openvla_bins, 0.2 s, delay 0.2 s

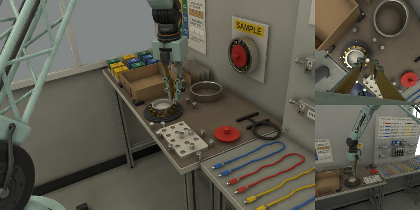R 71 -46 1178, 11 86 50, 88 14 -45, 16. Camera 646, -11 -86 -50

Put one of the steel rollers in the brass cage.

128 131 130 128 128 128 13
